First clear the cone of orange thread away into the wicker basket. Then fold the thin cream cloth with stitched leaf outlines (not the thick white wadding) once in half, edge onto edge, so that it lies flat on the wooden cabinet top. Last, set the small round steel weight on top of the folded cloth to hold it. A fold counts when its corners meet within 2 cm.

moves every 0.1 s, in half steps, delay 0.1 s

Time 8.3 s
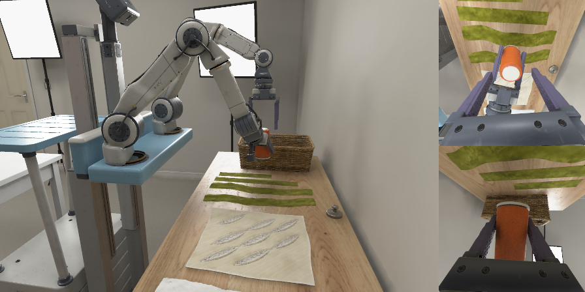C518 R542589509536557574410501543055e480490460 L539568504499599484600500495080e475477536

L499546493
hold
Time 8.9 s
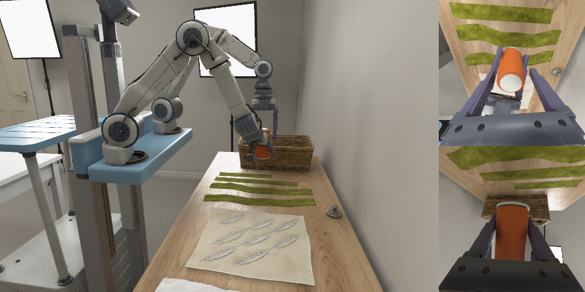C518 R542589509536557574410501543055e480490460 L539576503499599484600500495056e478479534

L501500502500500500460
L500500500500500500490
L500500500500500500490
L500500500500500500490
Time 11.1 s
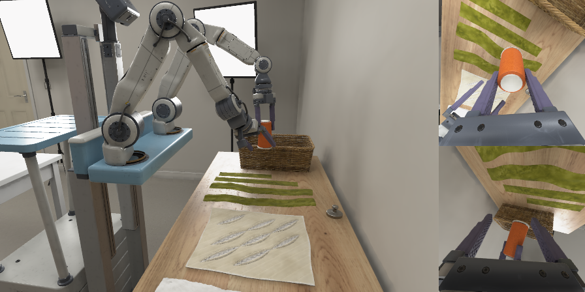C518 R538581495553567552416531545080e463479459 L545572524506599486592500540050e476477542

R503504426463508492494 L521496583500448500500
R507512425462508494500 L521498583500450500500
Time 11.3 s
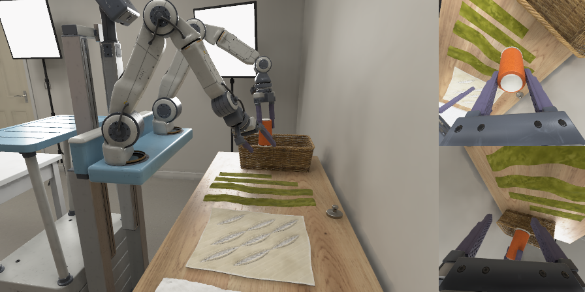C518 R538581490556570543419538544080e460477459 L547572531508599487585500553050e476477544

R511520424460508498495 L522498585500450500500
R515526426460508501500 L522498585500450500500
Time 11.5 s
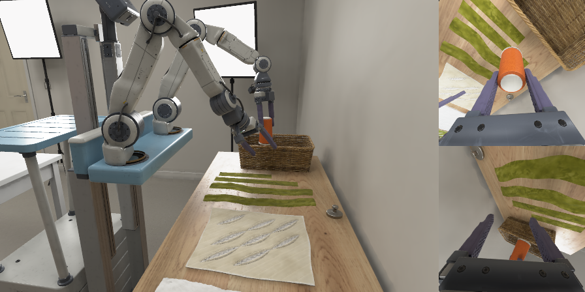C518 R538582484558573535420544541070e458476458 L549572537510599488577500564050e476477546

R517530428461506506496 L522498585502450499500
R517536428462504510500 L521498583502450499500
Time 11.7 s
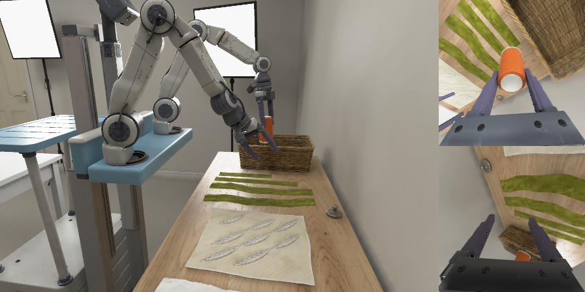C518 R540584478559577525421548538066e458476458 L550572544511599489567500574050e477477548

R516534433465504510496 L518498577502452499500
R515530442470502511500 L515498567500458500500
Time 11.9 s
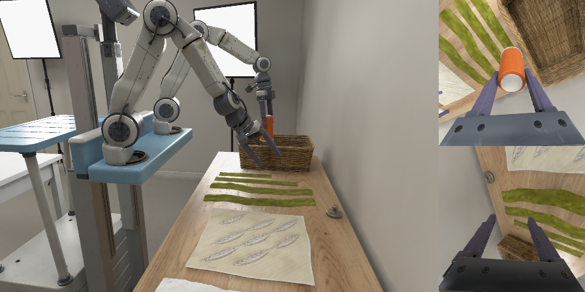C518 R541587472557581517420549534062e460477458 L552571551513599491557500582050e477477550

R513526449475502510500 L513500558500464500500
R513524452477502510496 L512500554500470500500
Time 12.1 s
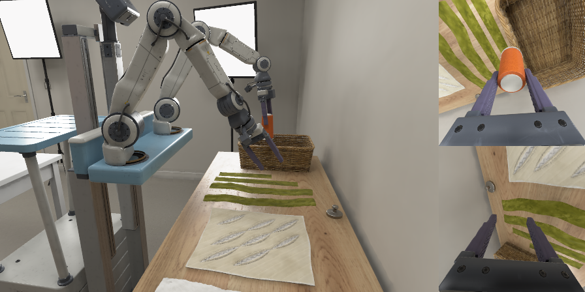C518 R542590468554583510419550530062e462478458 L553571556514599493547500588050e478478551

R513524449477502513500 L514498556502468499500
R513528446477502516500 L513498558502466499500
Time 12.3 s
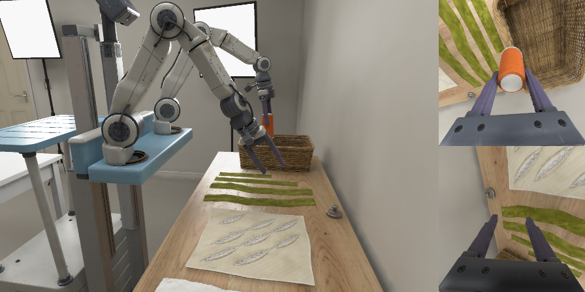C518 R543592464552585504417549527058e464479458 L554572560515599494539500592050e479478553

R515530439476502522496 L516498564500462500500
R515536432477502526500 L516500572500456500500
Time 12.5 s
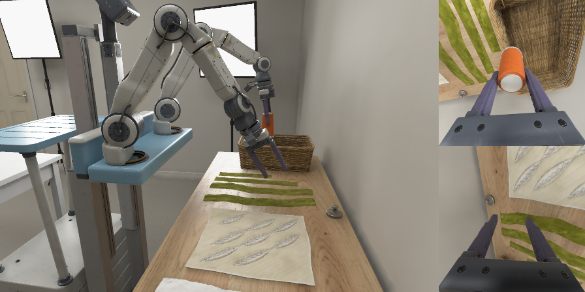C518 R544594460549587498416548525054e467480458 L555571565515599496530500595050e480479554

R517542425478502530495 L518506577500452500500
R518546419481502533500 L518516577502450499500
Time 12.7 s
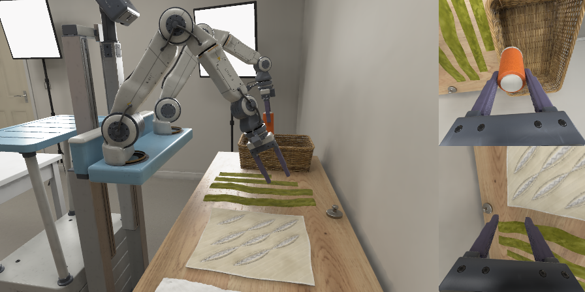C518 R546597454542590492413543523049e470482458 L557571571516599497518500598050e481480556

R519548415485502535495 L517540573500458500500
R520550413492502537500 L514572563500470500500
